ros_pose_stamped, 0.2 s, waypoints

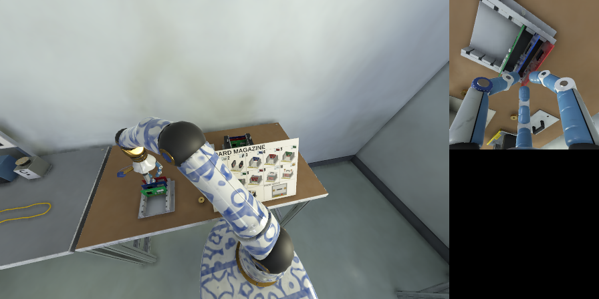R 466 366 967, 0 0 -100, 100 -4 0, 19, tips 0 -17 147, 15 9 147, -15 9 147. Base. Camera 16 133 1595, 64 -16 -75, -24 -97 0
pose: {position: {x: 0.4658, y: 0.3656, z: 0.9671}, orientation: {x: -0.720, y: -0.694, z: 0.002, w: 0.000}}
gripper: {position: 0.0185}
thumb: {thumb_x: 0.0000, thumb_y: -0.0167, thumb_z: 0.1467}
index: {index_x: 0.0152, index_y: 0.0090, index_z: 0.1468}
middle: {middle_x: -0.0148, middle_y: 0.0091, middle_z: 0.1470}
base: {forward: 0.0000, left: 0.0000, turn_left: 0.000}

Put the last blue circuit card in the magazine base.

pose: {position: {x: 0.4617, y: 0.3783, z: 0.9618}, orientation: {x: -0.719, y: -0.695, z: -0.001, w: 0.003}}
gripper: {position: 0.0183}
thumb: {thumb_x: 0.0000, thumb_y: -0.0168, thumb_z: 0.1467}
index: {index_x: 0.0150, index_y: 0.0087, index_z: 0.1467}
middle: {middle_x: -0.0154, middle_y: 0.0096, middle_z: 0.1469}
base: {forward: 0.0001, left: 0.0000, turn_left: 0.000}
